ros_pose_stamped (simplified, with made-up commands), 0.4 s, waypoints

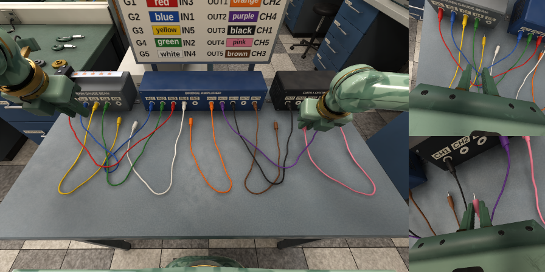R 505 -312 54, 34 -6 -94, -18 -98 -1, 12. L 465 319 153, 34 0 -94, 0 -100 0, 23. Base. Head 0 53. Camera 154 0 470, 60 0 -80, 0 -100 0
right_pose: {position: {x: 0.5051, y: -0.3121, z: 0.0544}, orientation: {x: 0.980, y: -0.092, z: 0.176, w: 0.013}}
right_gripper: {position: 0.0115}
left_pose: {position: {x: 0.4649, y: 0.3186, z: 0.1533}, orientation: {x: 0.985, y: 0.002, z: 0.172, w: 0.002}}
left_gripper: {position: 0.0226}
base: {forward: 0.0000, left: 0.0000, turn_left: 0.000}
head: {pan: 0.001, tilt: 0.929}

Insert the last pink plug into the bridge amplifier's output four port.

right_pose: {position: {x: 0.5078, y: -0.2652, z: 0.0949}, orientation: {x: 0.981, y: -0.093, z: 0.172, w: 0.017}}
right_gripper: {position: 0.0000}
left_pose: {position: {x: 0.4644, y: 0.3185, z: 0.1537}, orientation: {x: 0.985, y: 0.002, z: 0.172, w: 0.002}}
head: {pan: 0.003, tilt: 0.929}
